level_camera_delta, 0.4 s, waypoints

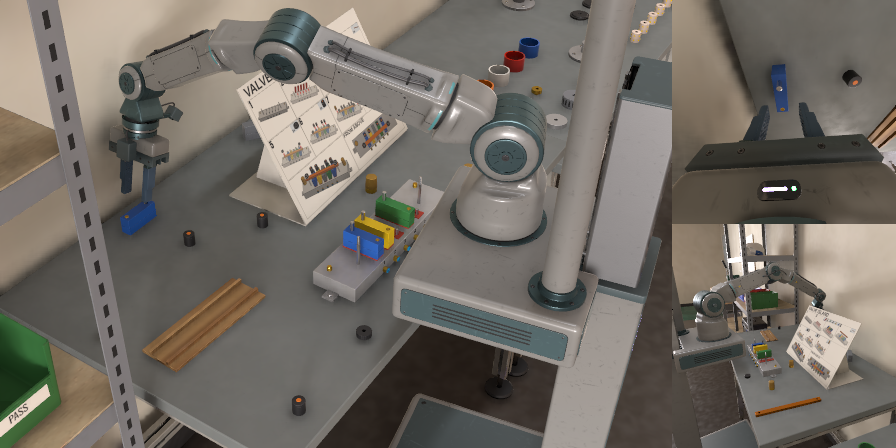R -386 1067 1470, -14 97 -22, 84 0 -54, 42. Base. Camera 1148, 0 62 79, 100 0 0

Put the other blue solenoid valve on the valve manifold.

R498546503 B500500500
